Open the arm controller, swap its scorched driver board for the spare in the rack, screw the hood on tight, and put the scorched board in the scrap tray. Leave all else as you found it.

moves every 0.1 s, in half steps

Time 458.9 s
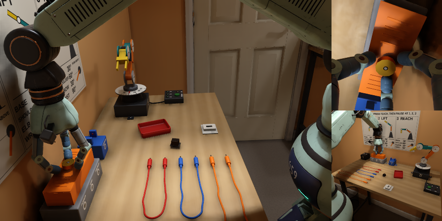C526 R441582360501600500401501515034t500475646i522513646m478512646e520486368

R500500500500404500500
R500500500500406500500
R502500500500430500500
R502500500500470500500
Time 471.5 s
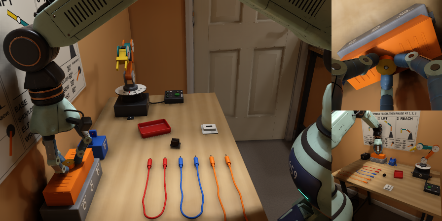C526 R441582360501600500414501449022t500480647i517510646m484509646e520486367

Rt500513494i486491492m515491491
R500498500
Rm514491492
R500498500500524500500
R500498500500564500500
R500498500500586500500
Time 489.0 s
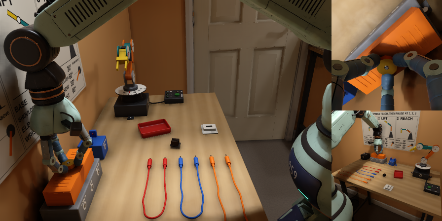C526 R441582360501600500403501477020t500482647i517508646m486510646e520486368

R498498500500556500500t500515493i481492490m516487490
R498498500500556502500t500517492i479491489m517486489
R500500500500556502500t500519491i477490487m520485487
R500500500500556500500t500517492i480491489m518487489
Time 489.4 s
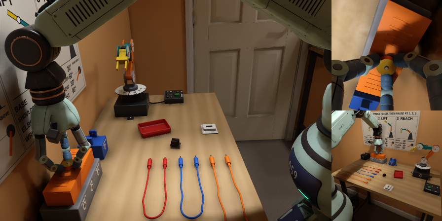C526 R441582360501600500402501520020t500481647i516509646m485509646e521486368

R498498500500556500500t500516492i482492490m517488489
R498498500500556500500
R500498500500540500500t500517491i480491489m518487488
R500498500500518500500t500519490i478489487m521485486
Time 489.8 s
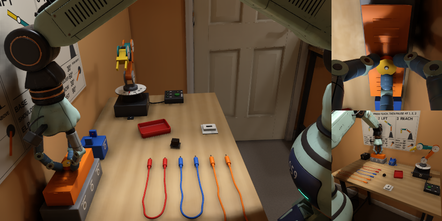C526 R441582360501600500414501552021t500481647i516509646m484509646e520486368

Rt500517492i480491489m518487488
Rt500516493i482492490m517487489
Rt500515493i483492491m517488490
Rt500507497i491496496m508494496
Rt500500499i500499500m500501500
Rt500498500i502501500m498501500
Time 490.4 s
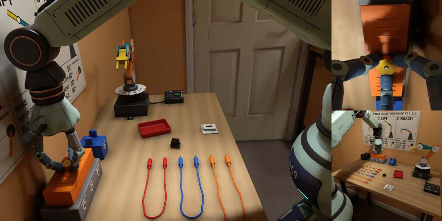C526 R441582360501600500415501552022t500480647i516510646m483510647e520486368

Rt500496500i504502500m497502500
Rt500495500i505503500m495503500
hold
hold
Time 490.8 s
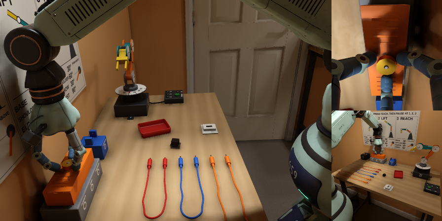C526 R441581360501600500415501552033t500475647i521512647m479512647e520486368

hold
R500502498
hold
R500500500500476500500
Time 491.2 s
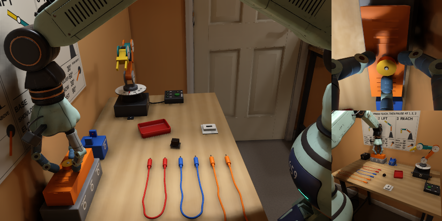C526 R441582359501600500413501550035t500474647i522513647m478513647e520486368

R500500500500436500500
R500500500500412500500
R500500500500406500500
R500500500500406500500
